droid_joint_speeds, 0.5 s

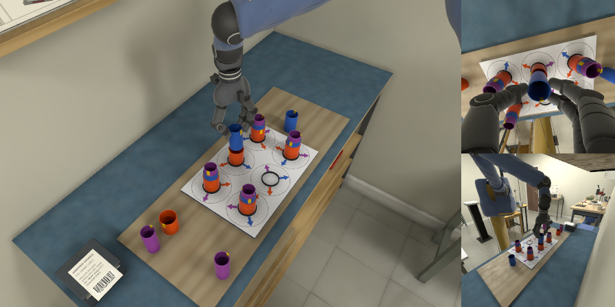R joints -3 121 -27 99 -58 31 -111, 476 -822 169, -6 9 -99, -87 -50 1, 35, tips 0 -30 176, 15 28 178, -15 28 178. Torso joints 706. Camera 583 -109 887, -9 -65 -76, -99 13 0

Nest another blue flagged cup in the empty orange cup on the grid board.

[-0.05, -0.03, 0.02, -0.03, 0.01, 0.00, -0.01, 0.86, 0.000, 0.000, 0.000, 0.000, 0.000, 0.000, 0.000, 0.000, 0.000, 0.000]
